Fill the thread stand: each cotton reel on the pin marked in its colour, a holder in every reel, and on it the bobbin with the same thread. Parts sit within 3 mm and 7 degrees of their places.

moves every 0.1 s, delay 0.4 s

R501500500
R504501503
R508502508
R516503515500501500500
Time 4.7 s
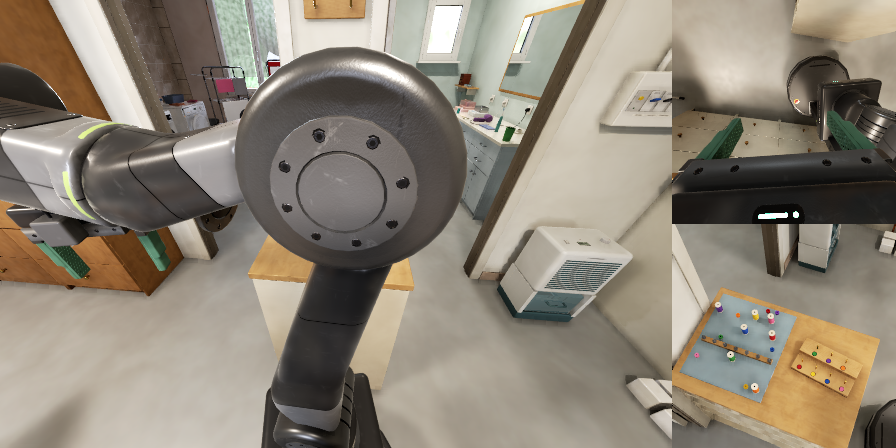C535 R415568315500600500599500513110e502511284 E492536

R525505523500502500500
R530507530500503500500
R531507534500503500500
R532507534500503500500
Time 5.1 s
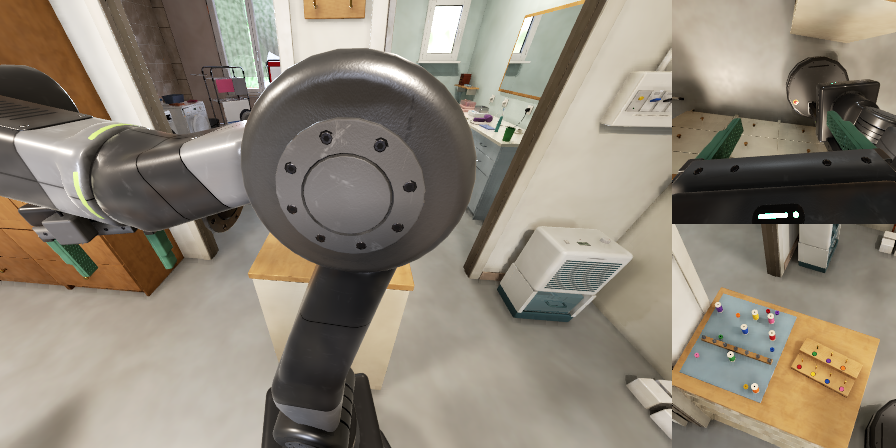C535 R420569320500600500599500512110e503511283 E492536

R534508533501503500500
R534508533
R531508534501502499500
R530508534500503499500
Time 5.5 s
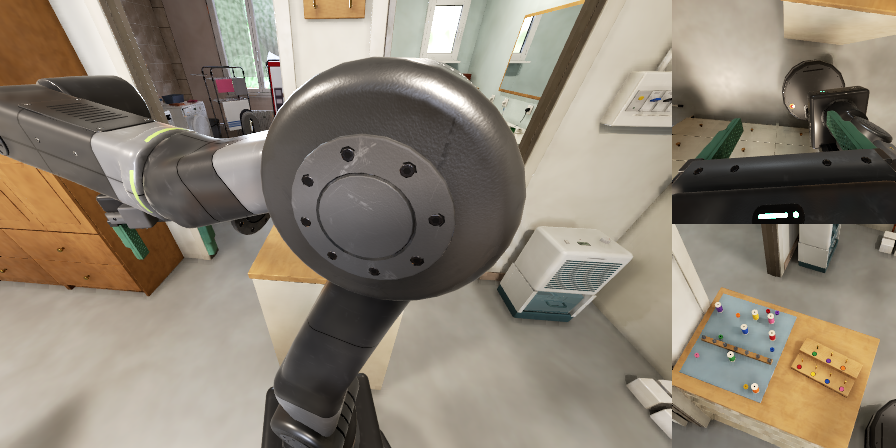C535 R431572332500600499600500508110e506512279 E492536

R530507534500503499500
R530507535501503500500
R529508535501503500500
R529509535501503499500
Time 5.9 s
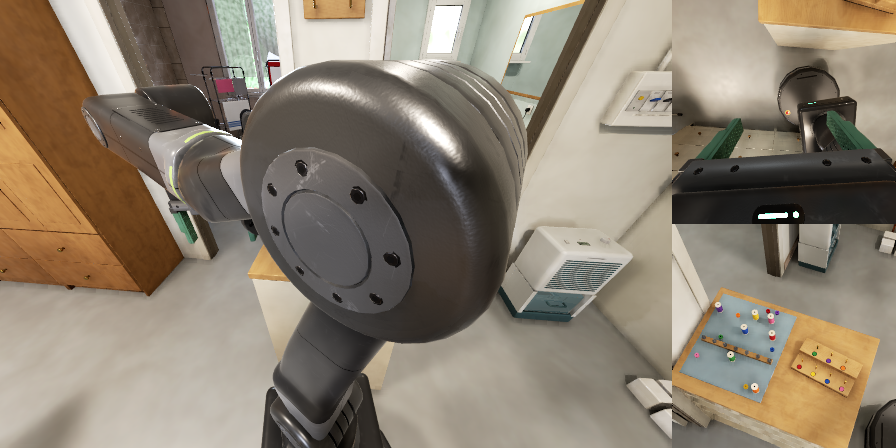C535 R445576346500600499600500504110e504511275 E492536

R530509534501502499500
R531508534501502499500
R531507535501503499500
R532507535500503499500
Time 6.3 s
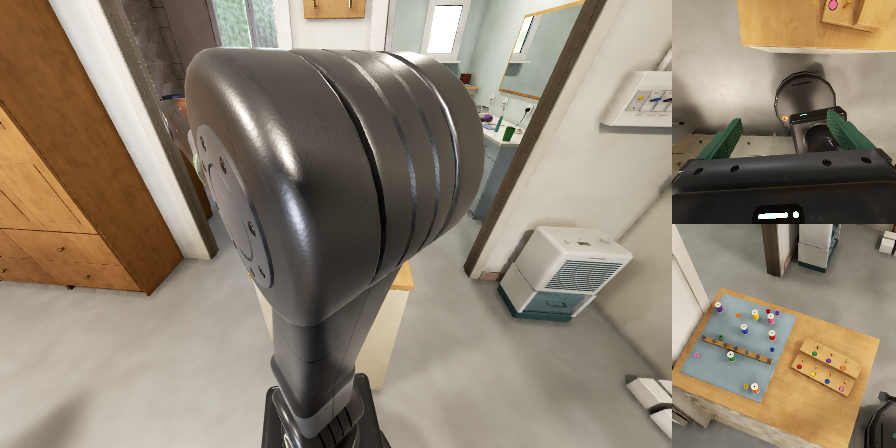C535 R458579360499600499600501500110e497511278 E492536

R534508534500503500500
R534508533501503500500
R533508532501502499500
R531507531501502499500
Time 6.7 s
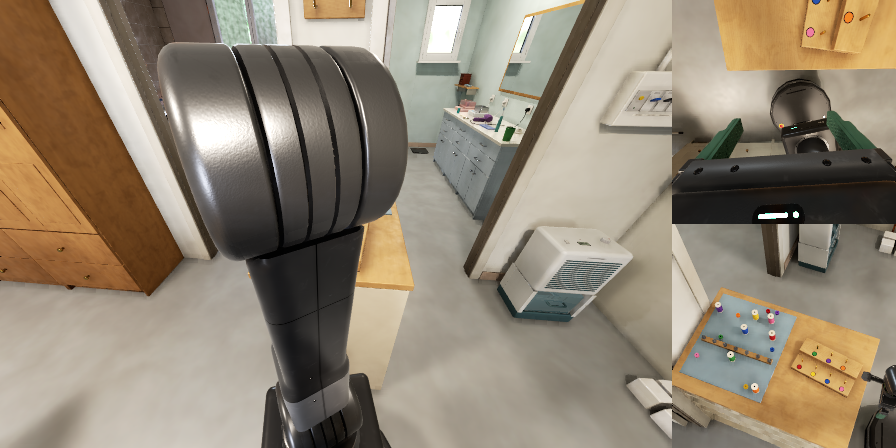C535 R471582375500600499600500496110e491510286 E492536

R529506530500503499500
R523504524
R516503516
R509501508501501500500
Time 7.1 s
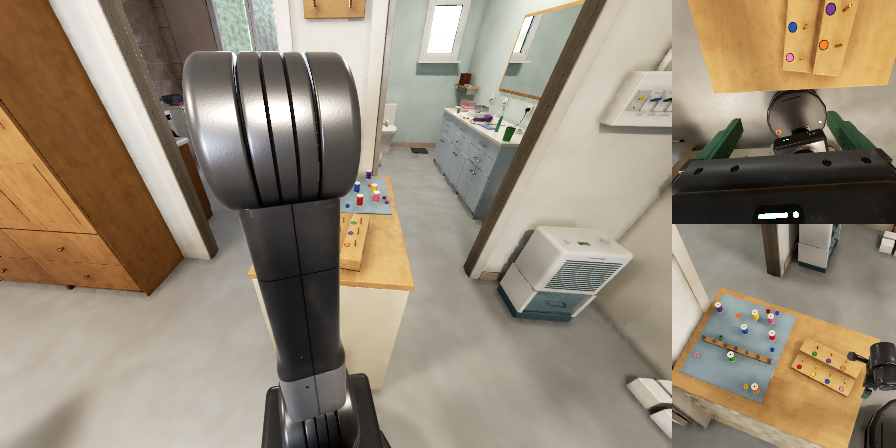C535 R485586389500600500600500492110e489511298 E492536

hold
hold
hold
R500500499
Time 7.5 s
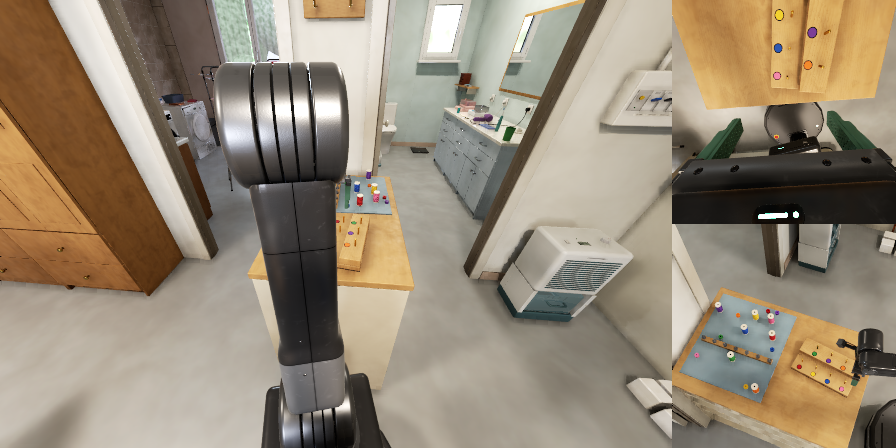C535 R493587396500600499599500490110e488512306 E492536

hold
hold
R500499498
hold
hold
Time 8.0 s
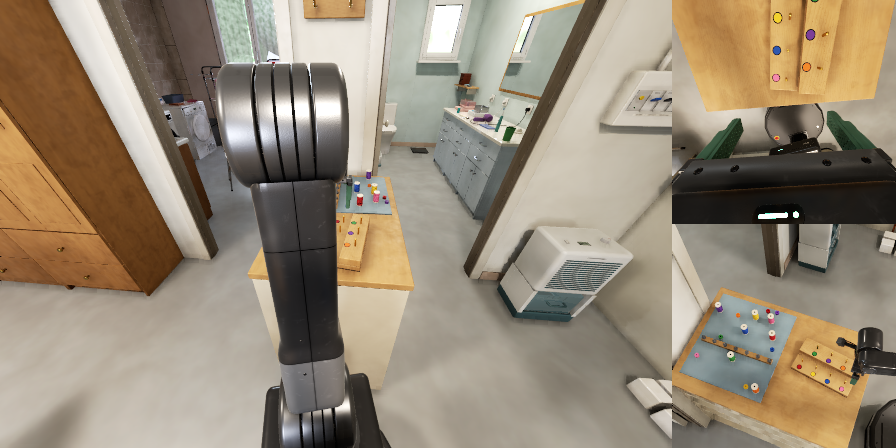C535 R493587396500600500599500490110e488512306 E492536

hold
E497501
E479507
E448517
E415528
E392536
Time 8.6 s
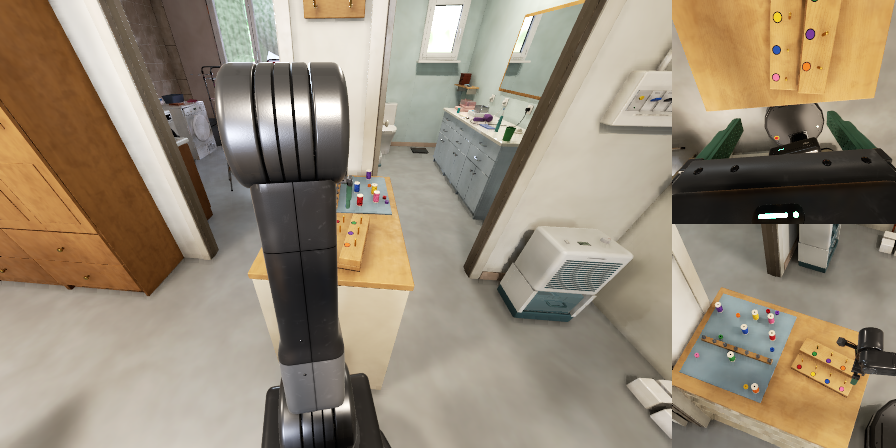C535 R493587396500600500599500490110e488512305 E492536

E388537
E403532
E435522
hold
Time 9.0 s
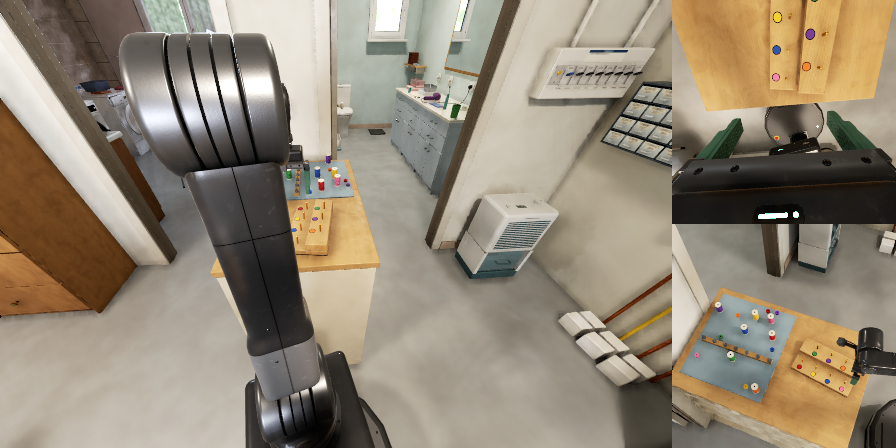C541 R444585388500600500598500519110e467510300 E475541

hold
hold
hold
hold
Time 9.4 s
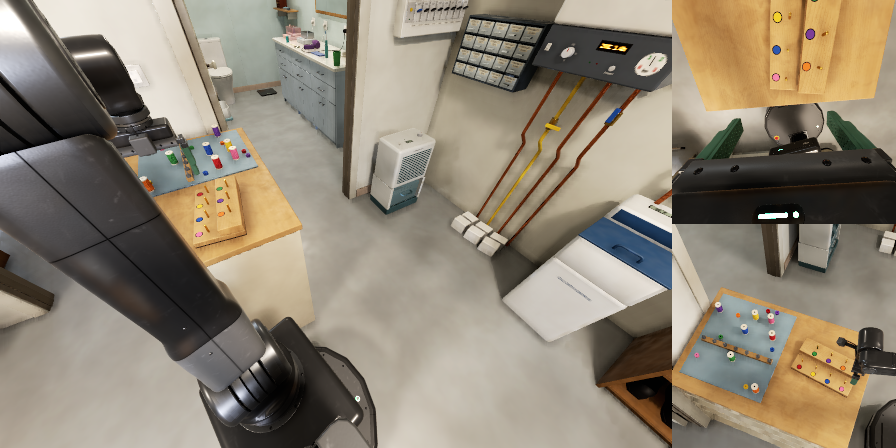C547 R395583362500600500586500551110e445508287 E456548

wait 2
B499498502
B498494506
B496489511
B494483515
B493478520
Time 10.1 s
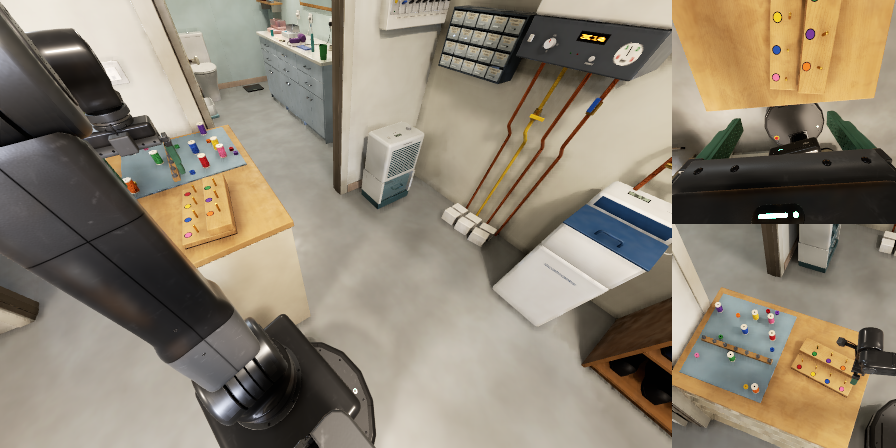C548 R393583361500600500585500552110e445508286 E455548

B492473525
B490468530
B488464534
B487459539
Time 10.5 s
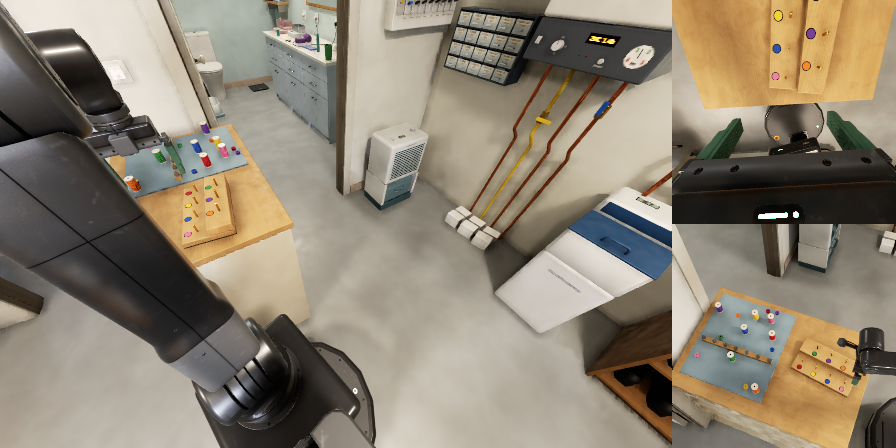C548 R393583361500600500585500552110e446508287 E455548

B486455543
B485451546
B484447549
B483443552
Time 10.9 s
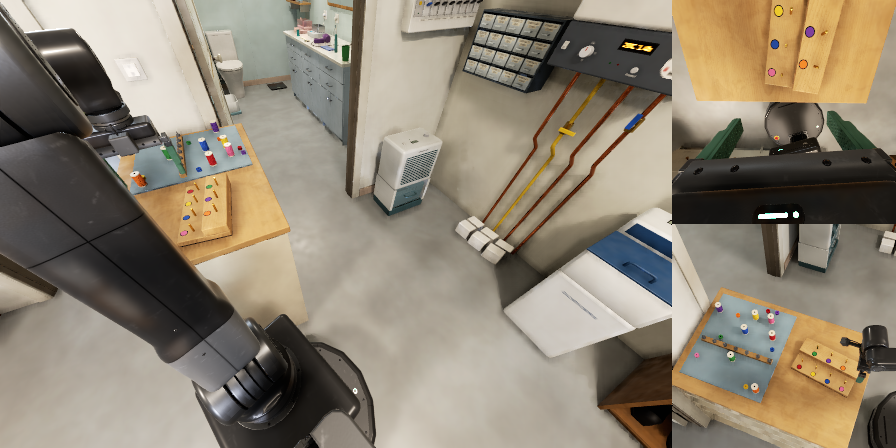C548 R393583361500600500585500552110e445508286 E455548

B482440556
B482438559
B481435561
B480433562
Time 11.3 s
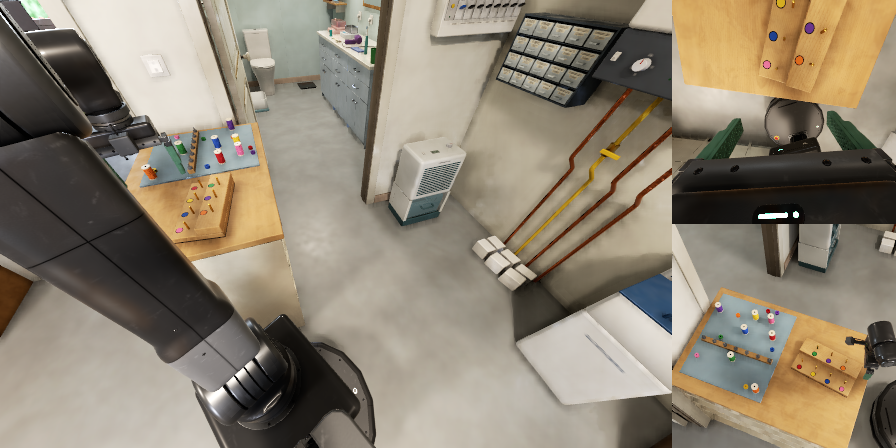C548 R393583361500600500585500552110e447508287 E455548

B480431564
B480430565
B480429566
B480428567
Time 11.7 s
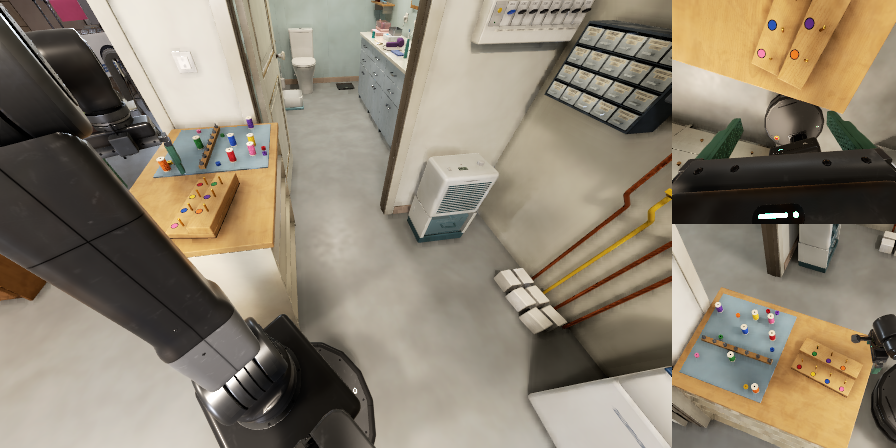C548 R393583361500600500585500552110e447508287 E455548

B480428567
B479428567
B479429567
R500500500 B480430566
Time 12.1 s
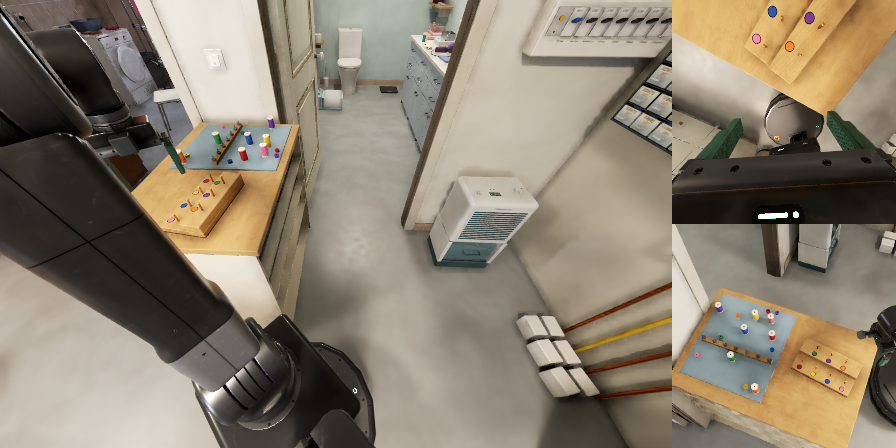C548 R393583361500600500585500552110e447508288 E455548

B481431564
B481433562
B481436560
B481438558
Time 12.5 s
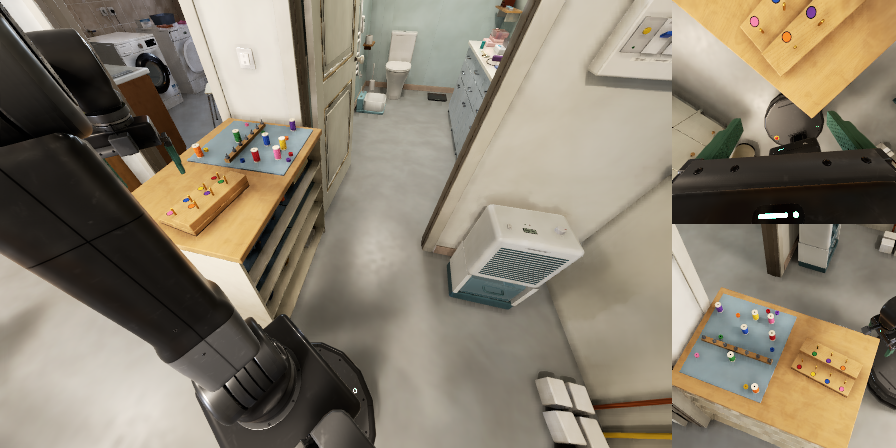C548 R393583361500600500585500552110e447508288 E455548

B482440555
B483444553
B485448549
B485451546
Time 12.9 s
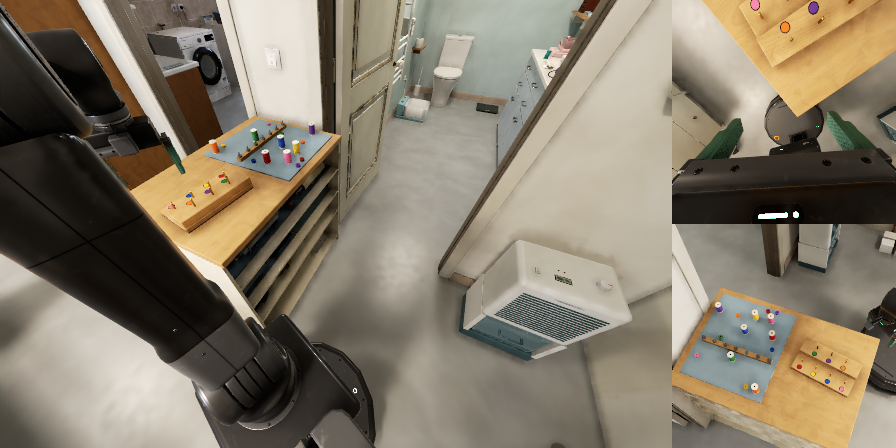C548 R393583361500600500585500552110e447508287 E455548

B486455542
B487460538
B489464534
B490469529
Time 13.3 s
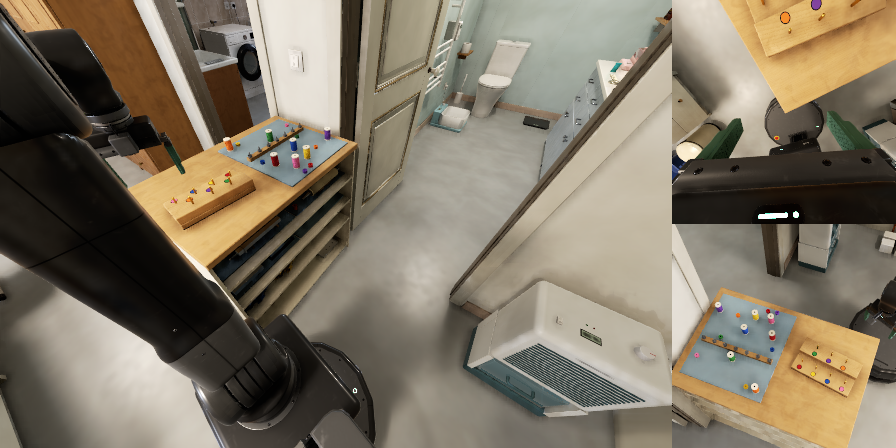C548 R393583361500600500585500552110e446508287 E455548

B491474525
B493479520
B495483515
B496489510
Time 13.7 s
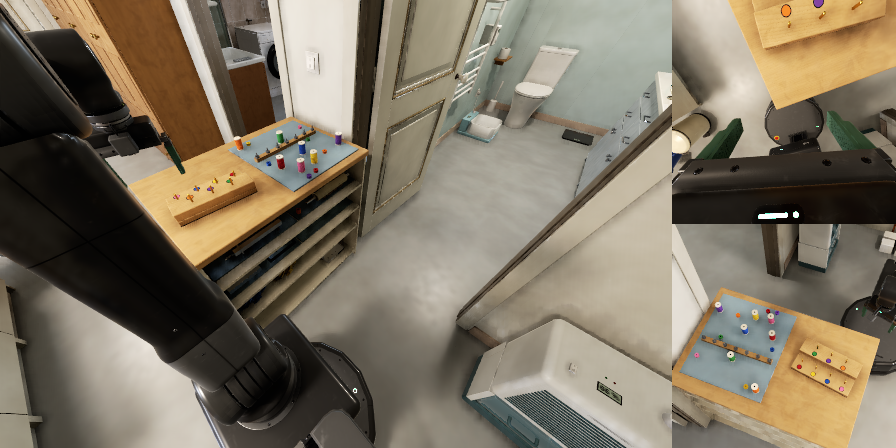C548 R393583361500600500585500552110e445508287 E455548

B498494506
hold
hold
hold
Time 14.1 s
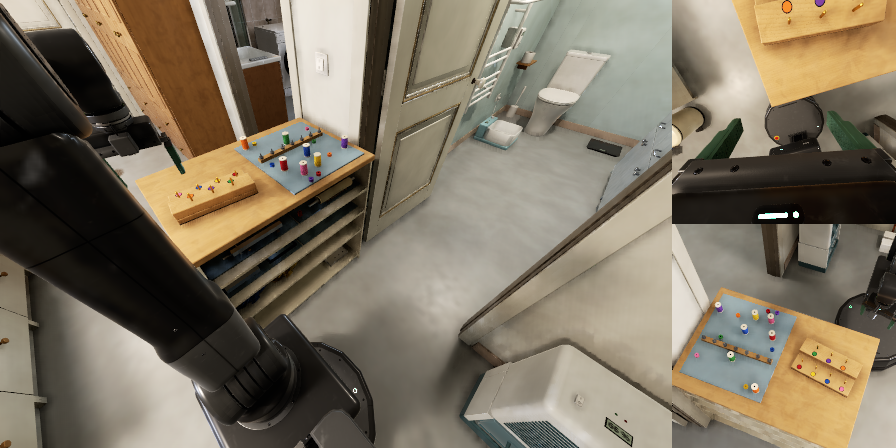C548 R393583361500600500585500552110e444508286 E455548

hold
hold
B500498500
B502493500
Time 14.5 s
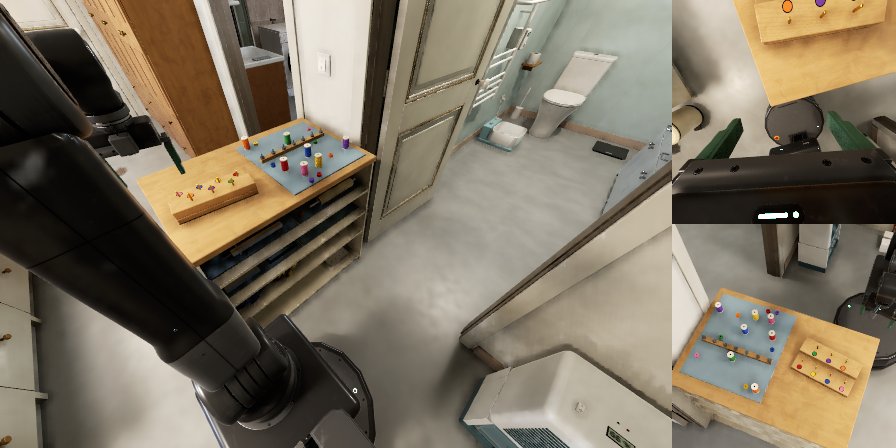C548 R393583361500600500585500552110e444508286 E455548

B504485500
B505476499
B506468499
B508461498
B510455498
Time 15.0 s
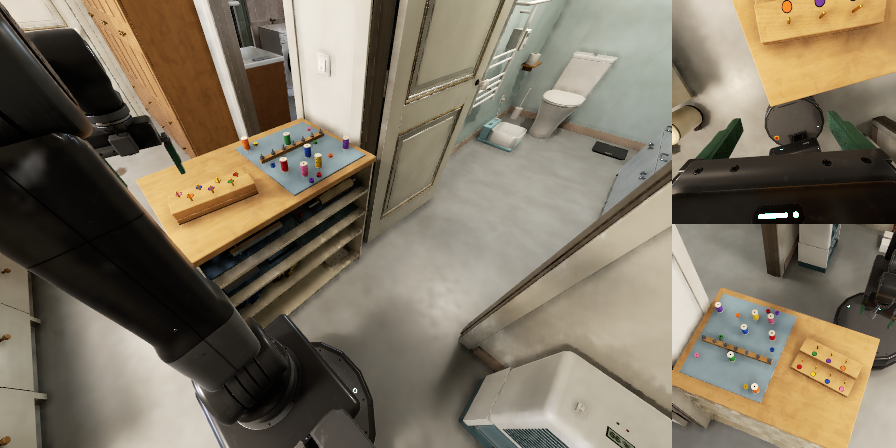C548 R393583361500600500585500552110e445508288 E455548

B512449498
B513443498
B513439498
B514436498
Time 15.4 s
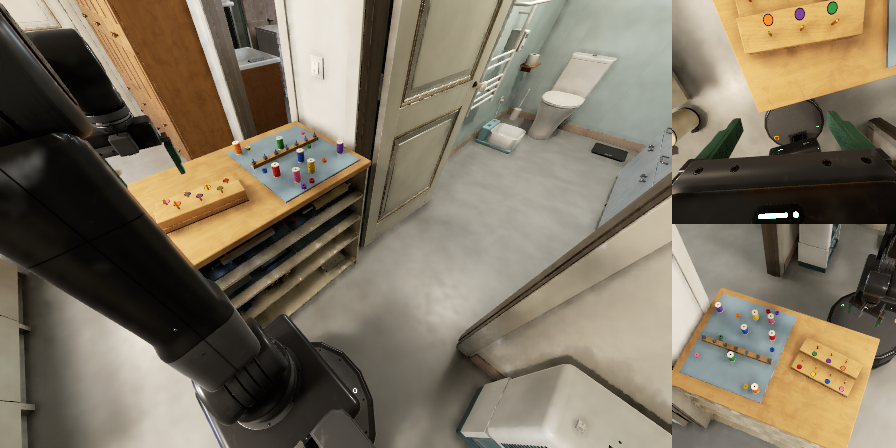C548 R393583361500600500585500552110e446508289 E455548

B515433498
B515431498
B515430497
B515431497
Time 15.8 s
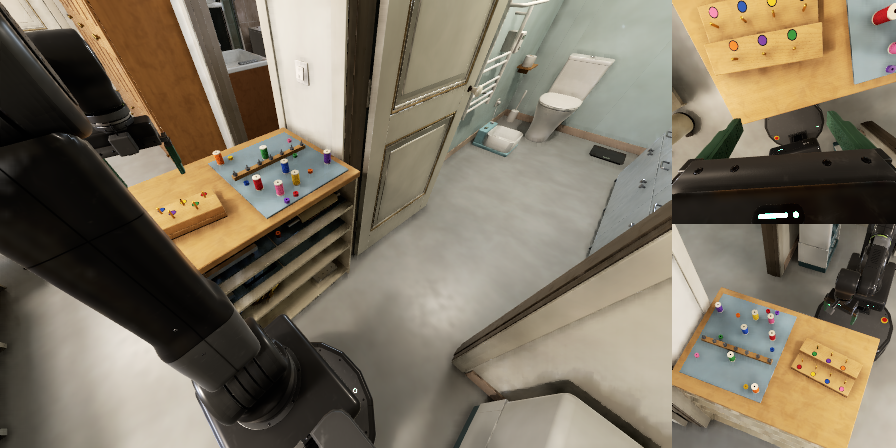C548 R393583361500600500585500552110e446508289 E455548

B515432498
B514434498
B513437498
B513442498
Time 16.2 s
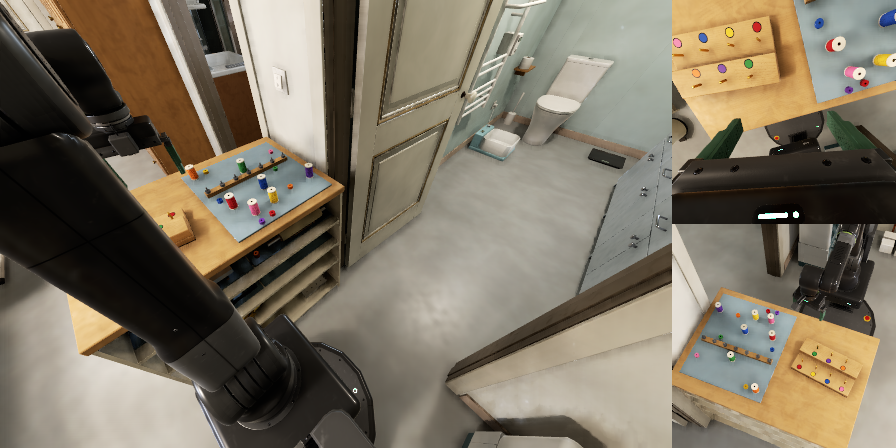C548 R393583361500600500585500552110e446508289 E455548

B512447498
B511452498
B509458498
B507466499
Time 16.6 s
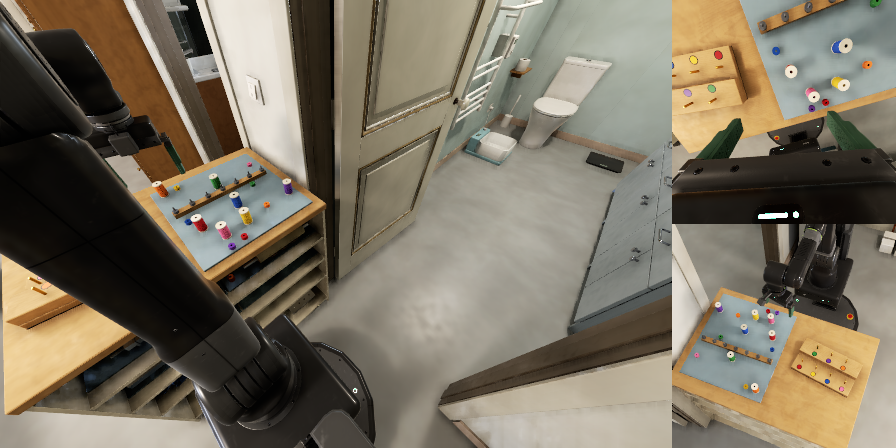C548 R393583361500600500585500552110e446508289 E455548

B506474499
B504481499
B502489500
hold
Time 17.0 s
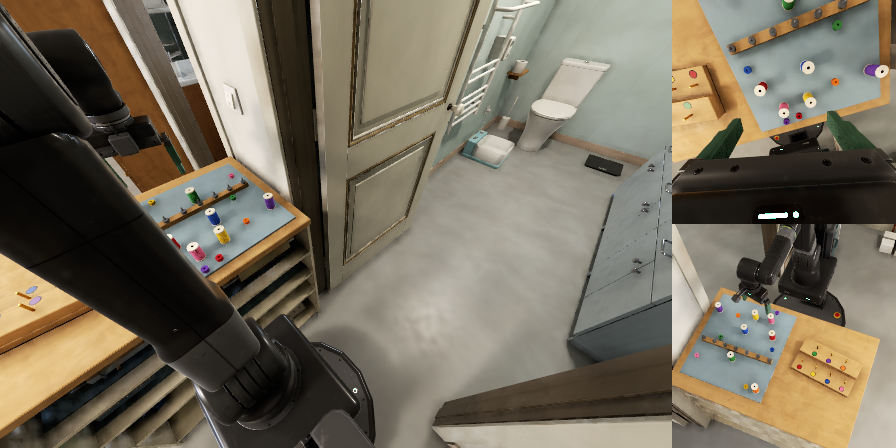C548 R393583361500600500585500552110e445508287 E455548

hold
hold
hold
hold
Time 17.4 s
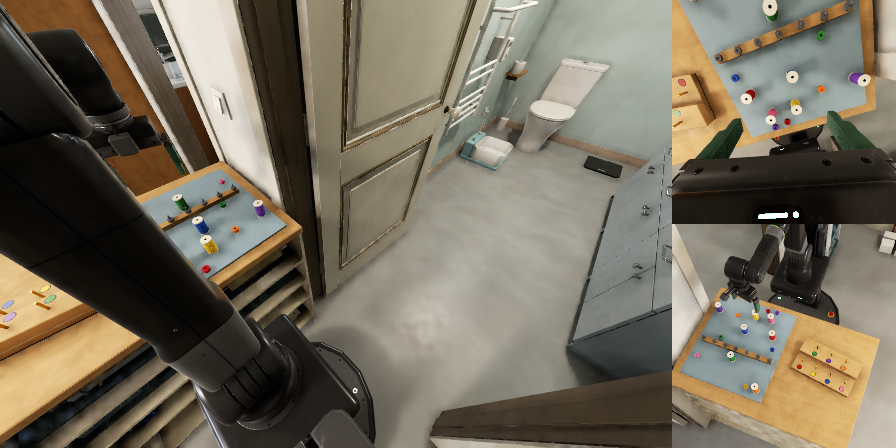C548 R393583361500600500585500552110e444508286 E455548

R497505497500500500460
R493511493500499500460
R488522487500498500460
R484531482
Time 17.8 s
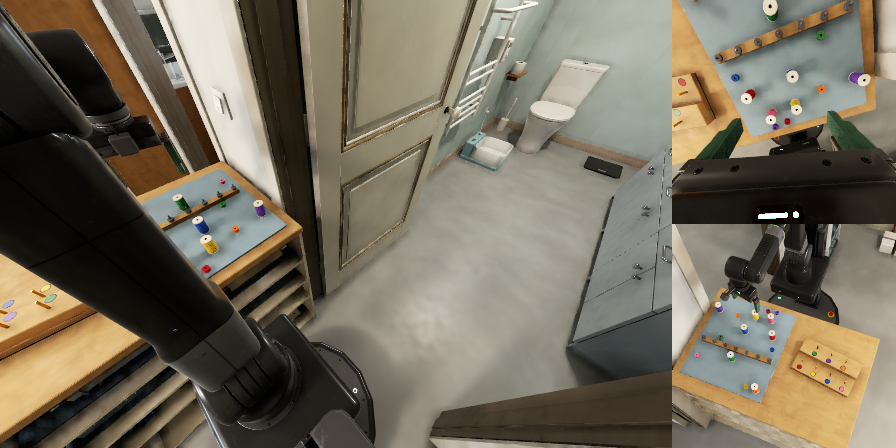C548 R393583361500600500585500552110e444508286 E455548

R480535480500498500500
R478535479500497500465
R477535479
R477534480500498501500
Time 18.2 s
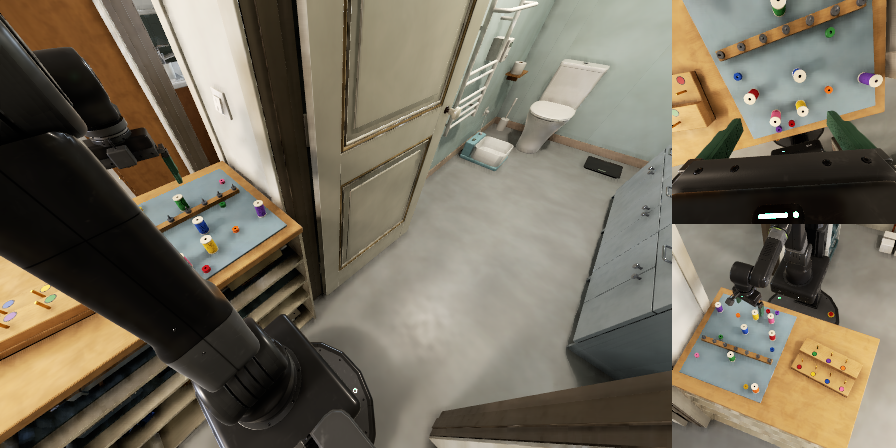C548 R388592356500600500584500554090e442508286 E455548

R478533481500498501500
R479532483500498501500
R485524487500498500500
R492515491
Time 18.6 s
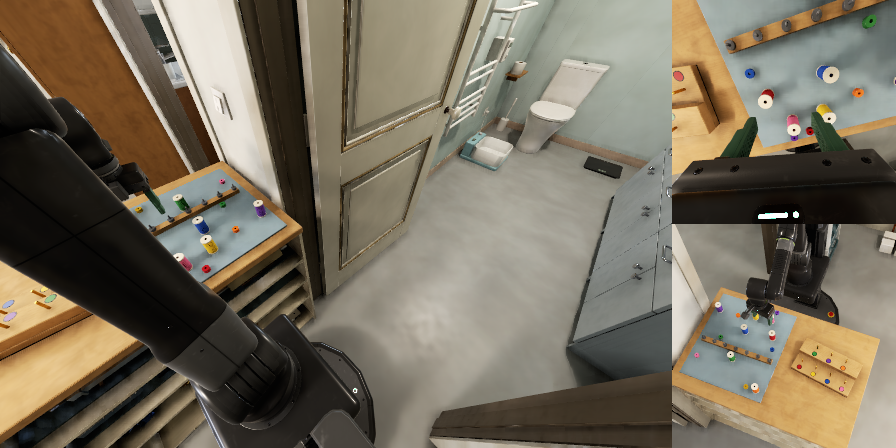C548 R378608348501600500583500556060e436509288 E455548

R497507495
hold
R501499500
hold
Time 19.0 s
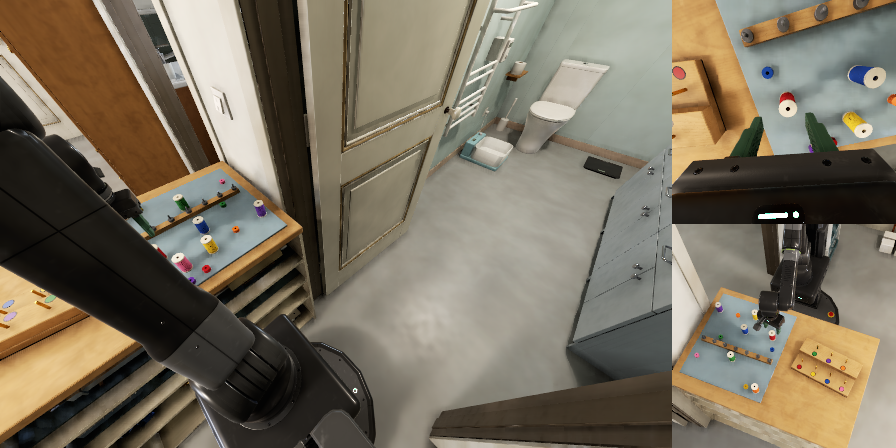C548 R371619342501600500581499559055e429511289 E455548

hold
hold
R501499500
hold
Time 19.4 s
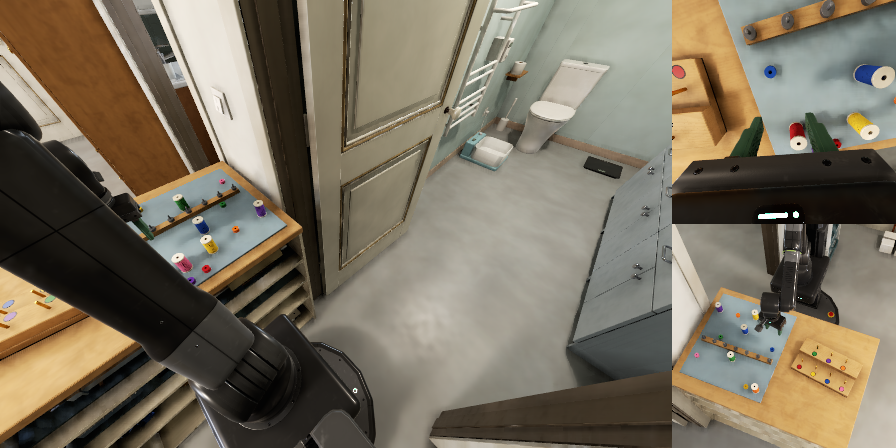C548 R371619342501600500581500559055e429512289 E455548

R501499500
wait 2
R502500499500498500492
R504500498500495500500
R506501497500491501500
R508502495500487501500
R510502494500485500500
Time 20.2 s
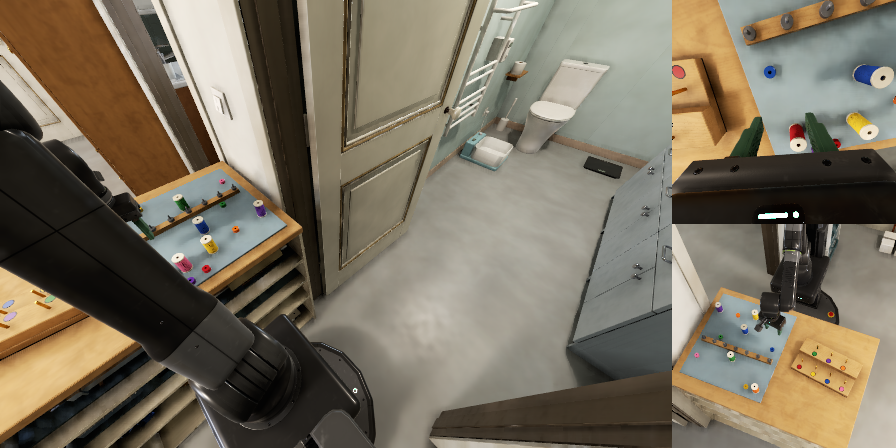C548 R371619342501600500580500559055e429511289 E455548

R510502493500485500500
R510502493500484500500
R510502493500484500500
R509503493500484500500
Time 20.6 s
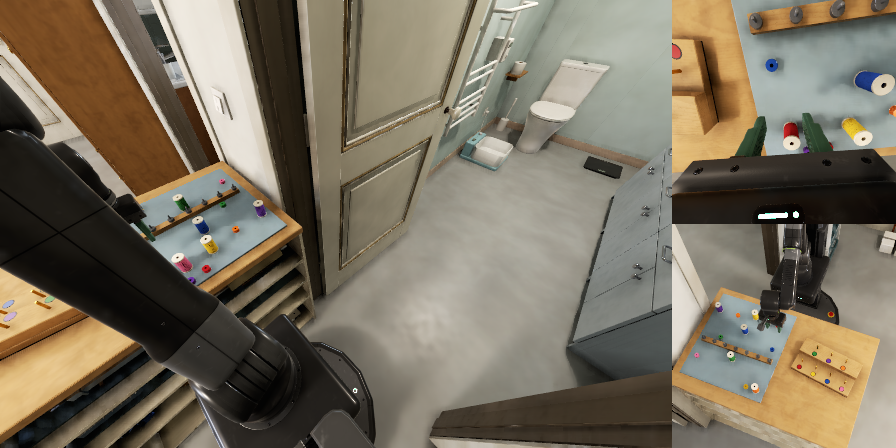C548 R374620340500600500569500573047e431511288 E455548

R508503493500485500500
R509502492500485500500
R510502492501484500500
R510503493501484500500
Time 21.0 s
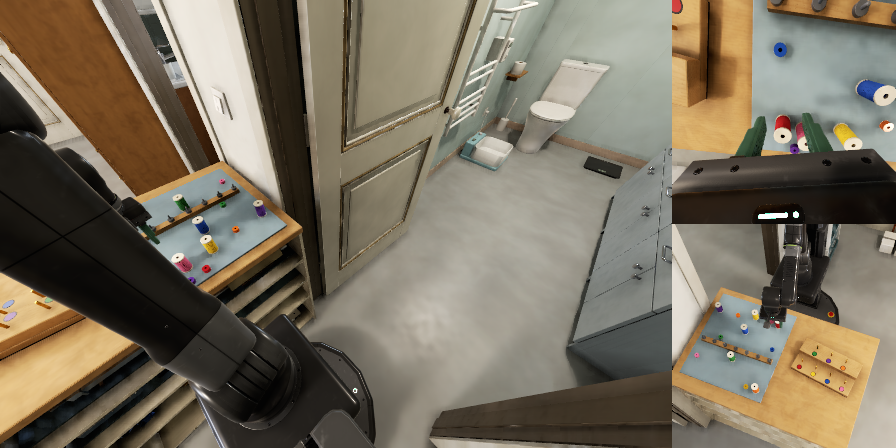C548 R378621337500600500549500587047e434510286 E455548

R509503493500484500500
R509503493500485500500
R508502494500487500500
R506502495500490499500
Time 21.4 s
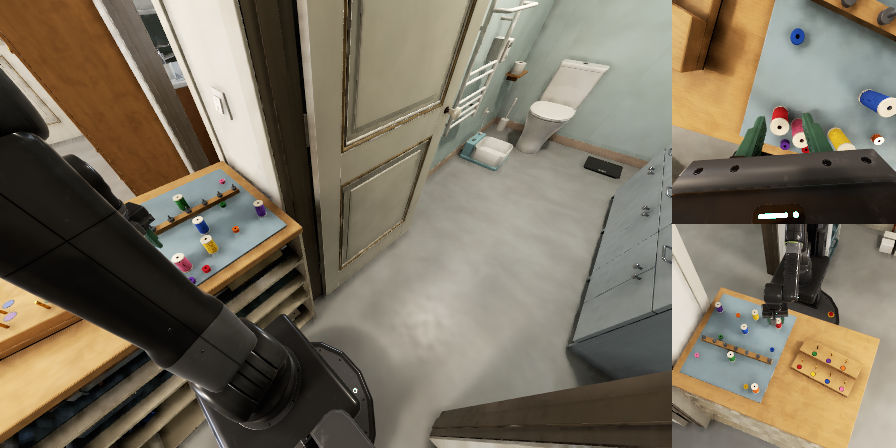C548 R382622334500600501528499596047e437509284 E455548

R505501497500493500500
hold
hold
hold
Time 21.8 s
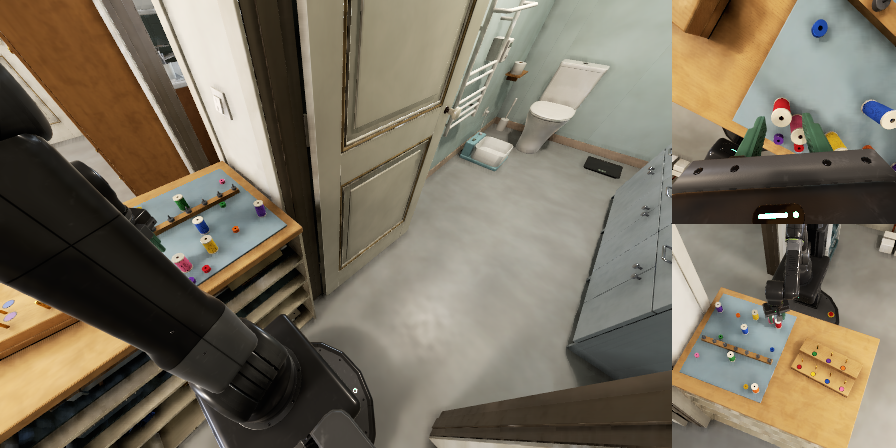C548 R385624332500600500508500600047e439508283 E455548

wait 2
R500502500
R500505500
R500509500
R501513500500500499500
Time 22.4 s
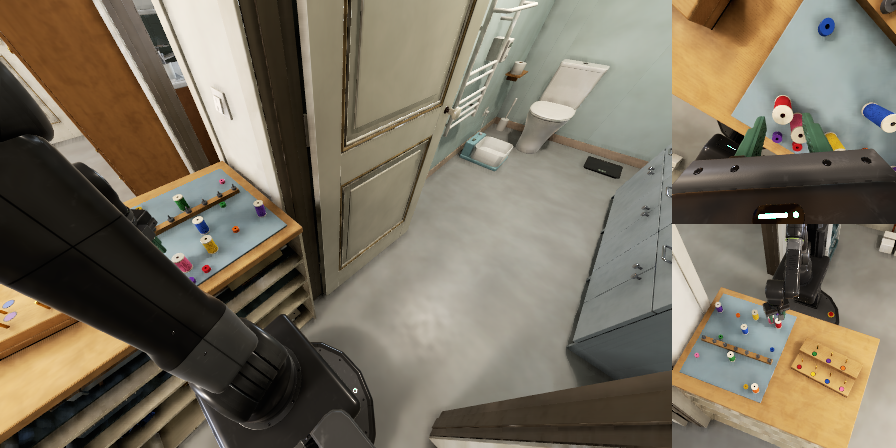C548 R386624332500600500506500600047e440508282 E455548

R501515499
R500515499
R500515499
R501514499
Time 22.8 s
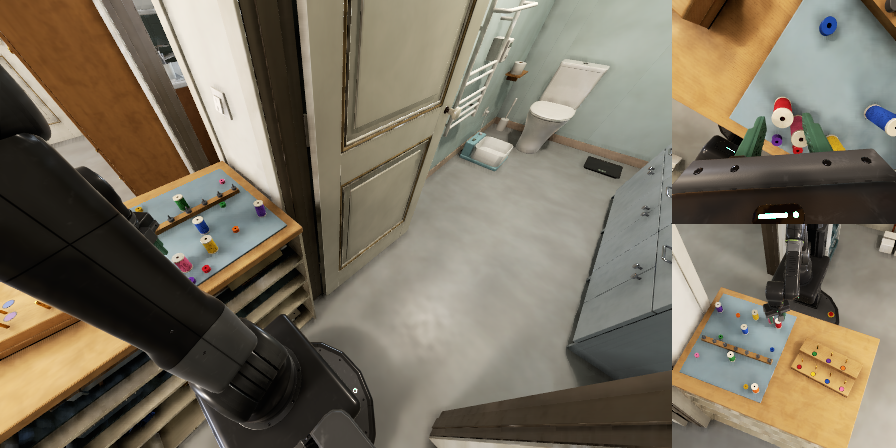C548 R386629332501600500506500600047e437509284 E455548

R501510499
R500507499
hold
hold
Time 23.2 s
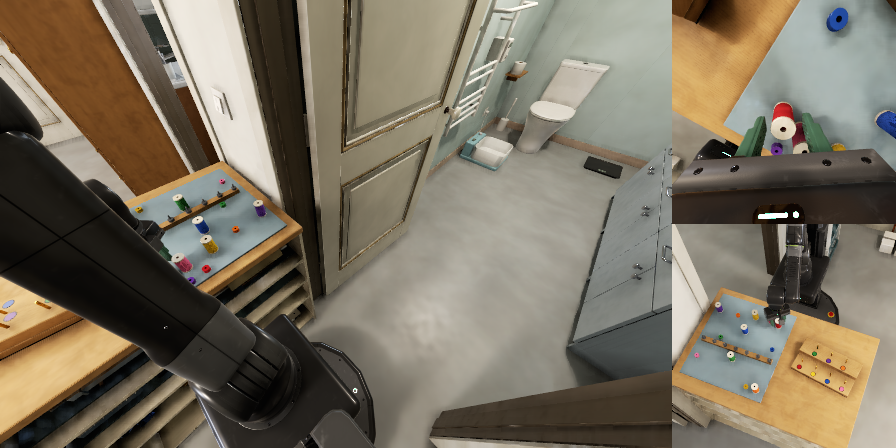C548 R386634331501600500506500600047e433510286 E455548

hold
R501499500499500500460
R501500500499500500460
R500500500500500500460
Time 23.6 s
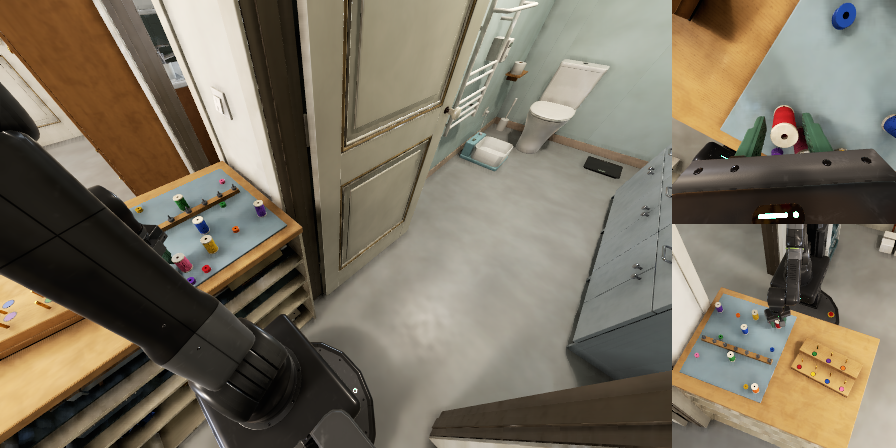C548 R385636331501600500506500600047e431510287 E455548

hold
R501499499500500500460
R501499500500500500490
R501500500500500500490
R500500500500500500490
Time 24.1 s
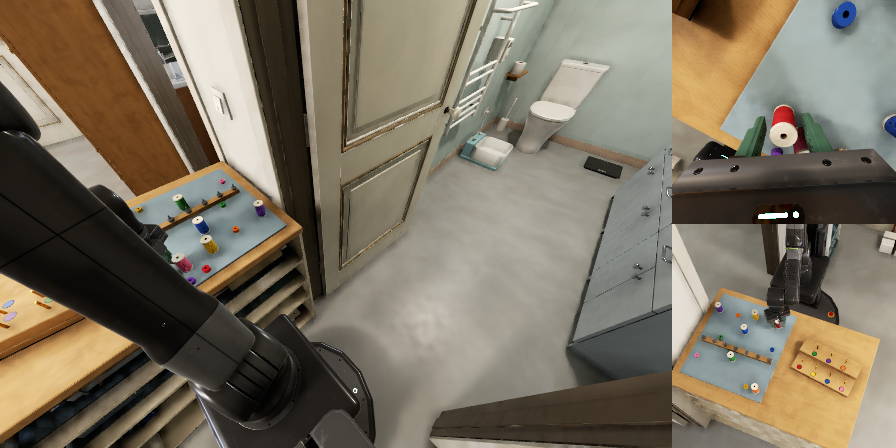C548 R385636331501600500505500600033e431511287 E455548

hold
hold
hold
hold
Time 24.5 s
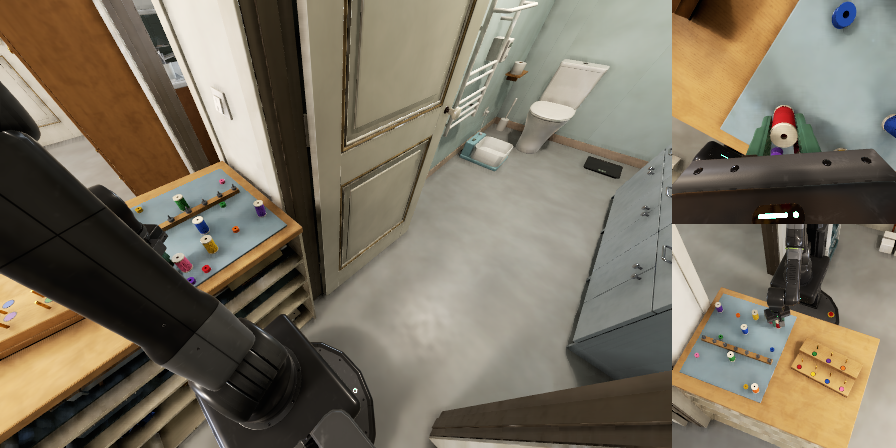C548 R385636331501600500505500600029e431511287 E455548

hold
R500493500
R499485500
R498477500
R497471500
R492464499
R486462498
R474468497
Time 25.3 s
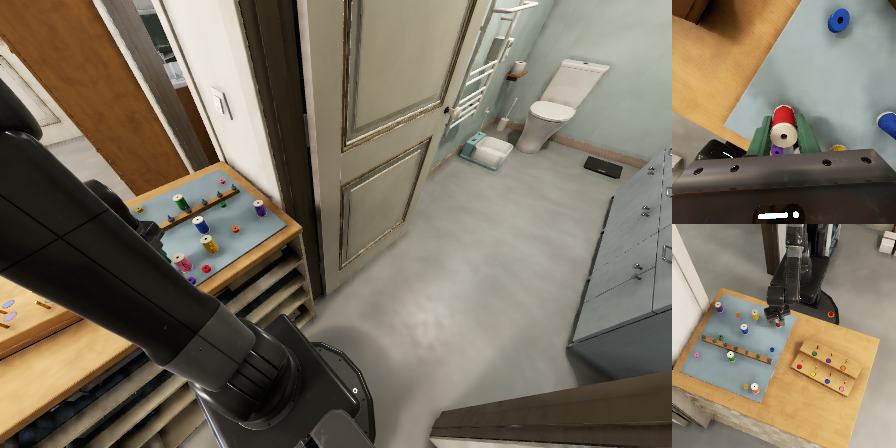C548 R385631331501600500505500600029e434509285 E455548

R463478496500500501500
R455489496
R453496496
R453499495
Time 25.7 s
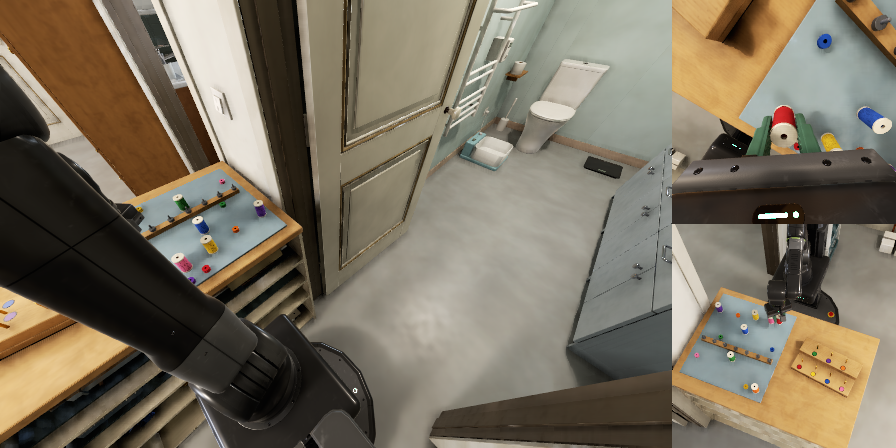C548 R376614330501600500506500600029e439508282 E455548

R453500494
R456500493
R461501494
R467500495
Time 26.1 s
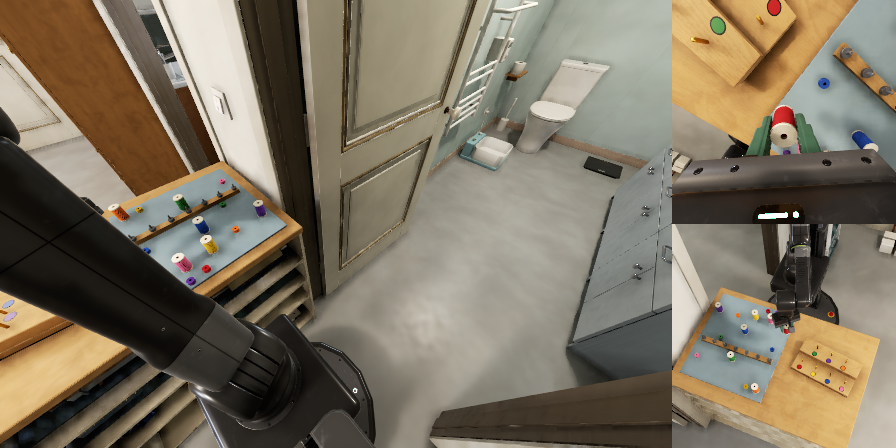C548 R358613329501600500506500600029e427511284 E455548

R471500496
R476499497
R480499498
R485498498
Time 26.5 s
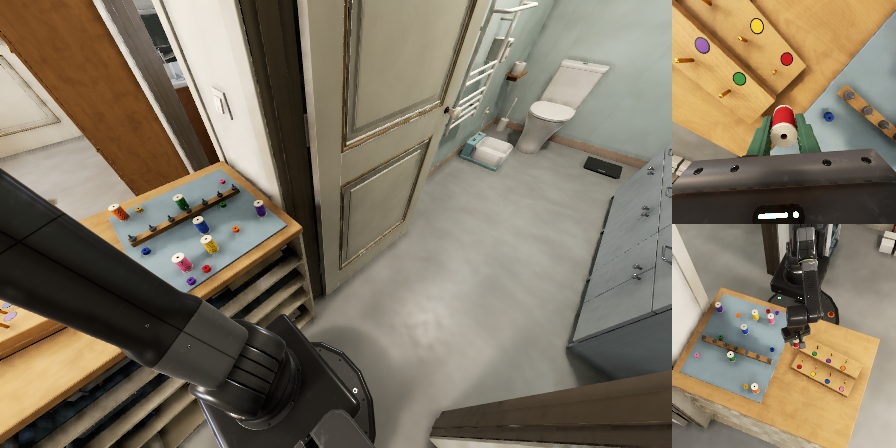C548 R341613326500600500506500600029e415516286 E455548

R490498499
hold
R500499500
hold
